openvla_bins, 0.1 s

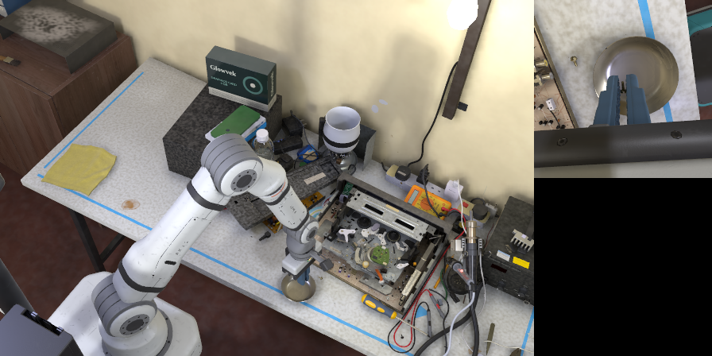R 98 272 1630, 7 69 72, -66 57 -49, 6. Camera 1476, -1 -64 -77

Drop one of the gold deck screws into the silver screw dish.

125 132 131 128 128 128 1
